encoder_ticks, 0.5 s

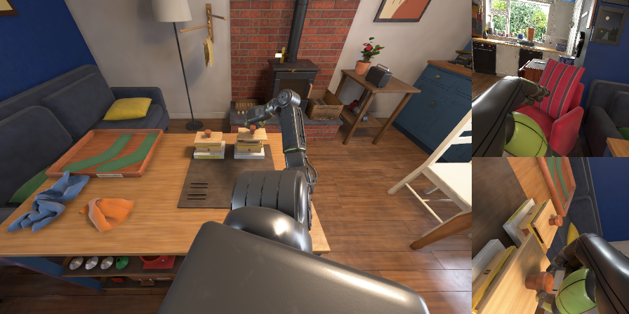R joints -19 44 84 85 65 -91 -87, 186 -744 201, 19 -48 -85, 94 33 2, 14, tips 15 28 124, 15 67 125, 6 45 63, -10 43 56, -22 42 51. L joints 17 28 -6 142 6 -79 76, 488 220 338, 71 -42 -56, -67 -64 -38, 96, tips 15 12 123, 21 -106 124, 4 -106 125, -13 -107 122, -28 -104 102. Torso joints 469. Base. Head -71 43. Camera 47 -81 643, 23 -69 -69, -95 -32 0
1827,2554,3007,3011,2793,1017,1063,14,15,28,124,15,67,125,6,45,63,-10,43,56,-22,42,51,2244,2366,1985,3659,2120,1144,2911,96,15,12,123,21,-106,124,4,-106,125,-13,-107,122,-28,-104,102,469,0,0,2048,1236,2539

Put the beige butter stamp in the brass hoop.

1862,2597,2950,2903,2783,1084,1014,0,16,48,118,18,47,119,6,45,63,-10,42,56,-21,41,51,2243,2367,1987,3658,2122,1145,2911,96,15,12,123,21,-106,124,4,-106,125,-13,-107,122,-28,-104,102,469,0,0,2048,1237,2539
